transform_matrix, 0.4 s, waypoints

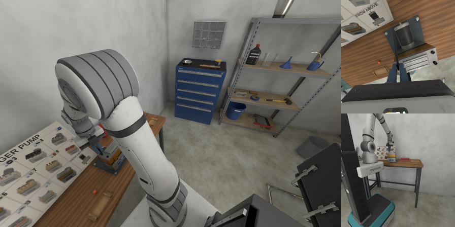R 466 65 977, -10 3 -99, 3 -100 -3, 7. Base. Head -51 40. Camera -23 84 1496, 48 -59 -64, -77 -63 0
matrix: 0.994 0.030 -0.105 0.466 0.033 -0.999 0.032 0.065 -0.104 -0.035 -0.994 0.977; gripper: 0.007
base: 0.000 0.000 0.000
head: -0.886 0.701

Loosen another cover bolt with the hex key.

matrix: 0.996 0.030 -0.081 0.465 0.032 -0.999 0.024 0.065 -0.080 -0.026 -0.996 0.978; gripper: 0.000
